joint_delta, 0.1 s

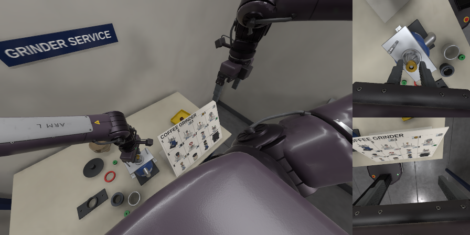R joints 28 141 -16 126 -77 47 112, 283 -427 464, 0 0 -100, 0 -100 0, 110. L joints 112 -4 -129 99 -47 16 -121, 405 -34 183, 0 1 -100, -74 67 1, 32. Torso joints 805. Base. Camera 115 -51 751, 50 -39 -77, -62 -79 0

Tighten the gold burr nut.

R499500501500500500501500 L457530544488438474748500 B500500500
